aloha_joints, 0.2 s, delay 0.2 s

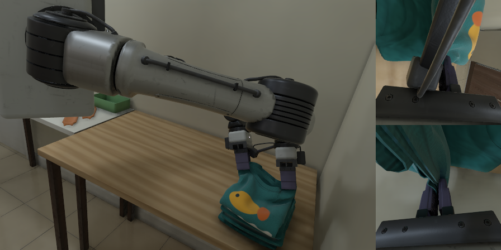R joints 83 30 -108 74 72 -97 -82, 590 -297 137, -12 -55 -83, 74 51 -44, 7. L joints 70 1 -91 72 91 -49 15, 512 -186 138, -6 -60 -80, -74 -51 44, 7. Torso joints 400. Base. Camera 59 -695 533, 40 83 -40, 92 -38 12
[1.228, 0.026, -1.596, 1.249, 1.587, -0.862, 0.254, 0.08, 1.441, 0.519, -1.882, 1.290, 1.254, -1.691, -1.434, 0.07, 0.400, 0.000, 0.000, 0.000]

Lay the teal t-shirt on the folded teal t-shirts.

[1.158, 0.033, -1.532, 1.150, 1.684, -0.877, 0.096, 0.07, 1.401, 0.409, -1.907, 1.112, 1.250, -1.715, -1.522, 0.07, 0.400, 0.000, 0.000, 0.000]
